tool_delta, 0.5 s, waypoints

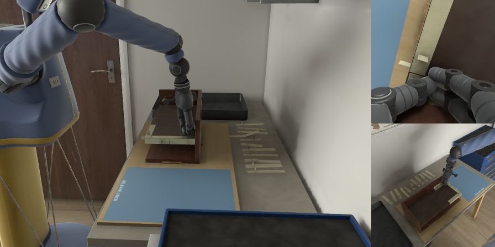R 10 503 1305, 13 99 8, -22 -5 97, 0, tips 0 -6 175, 15 3 176, -15 5 177. Base. Camera 649, 0 34 94, 100 0 0

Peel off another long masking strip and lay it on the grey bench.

R521522496500500500500t500508497i500495499m500494498 B500500500
